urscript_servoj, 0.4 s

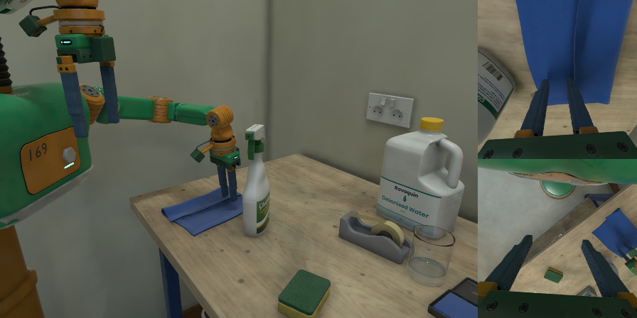R joints 151 7 -96 85 -30 97 -101, 229 9 331, 0 0 -100, 0 100 0, 80. L joints 54 67 -56 96 70 -91 80, 367 338 45, 5 11 -99, -82 57 2, 26. Torso joints 866. Camera 572 -469 462, -20 92 -35, 98 21 -2
servoj([2.6357, 0.1218, -1.6717, 1.4888, -0.5193, 1.6968, -1.7586]) # right
rq_move(0) # right
servoj([0.9443, 1.1663, -0.9824, 1.6722, 1.2150, -1.5953, 1.3937]) # left
rq_move(172) # left
set_torso([0.866])

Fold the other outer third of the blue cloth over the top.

servoj([2.6364, 0.1157, -1.6711, 1.4802, -0.5189, 1.6993, -1.7594]) # right
servoj([0.9856, 0.9869, -1.1005, 1.7749, 1.1062, -1.6607, 1.6626]) # left
